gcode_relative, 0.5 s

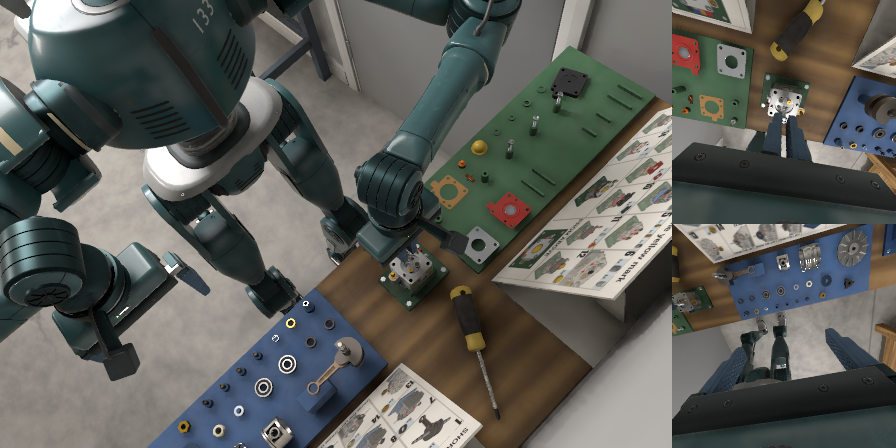R 348 -229 298, 0 0 -100, 0 -100 0, 110. L 437 70 120, 0 0 -100, 0 -100 0, 8. Base. Camera 692 -94 888, -42 14 -89, 66 72 -20

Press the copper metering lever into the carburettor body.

T2 G91 G1 X-0.5 Y-1.1 Z-0.1 A0.0 B0.0 C0.0 S0.0
